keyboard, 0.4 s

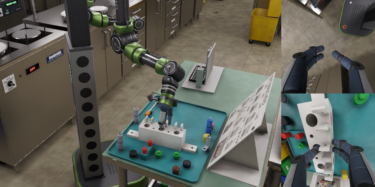R 97 802 1070, -7 98 -16, 37 17 91, 22, tips 0 -22 146, 12 18 147, -12 17 147. L -48 862 1907, 18 98 7, -93 19 -33, 20, tips 0 19 145, 12 -18 147, -12 -18 147. Base. Camera 1772, 0 51 86, 100 0 0

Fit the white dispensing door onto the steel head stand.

R> d1 r22 s1 x19 thumb 0 20 -9 index 0 -14 -6 middle 0 -12 -6
